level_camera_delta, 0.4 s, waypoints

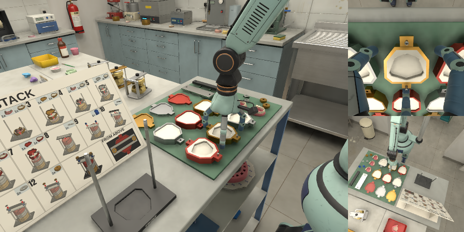R 143 444 589, 0 100 0, -95 0 -30, 121, tips 0 -68 147, 60 35 147, -60 35 147. Base. Camera 476, -3 53 84, 100 5 0

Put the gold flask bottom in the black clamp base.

R500500500500500500483t500509500i485491500m499500500 B500500500
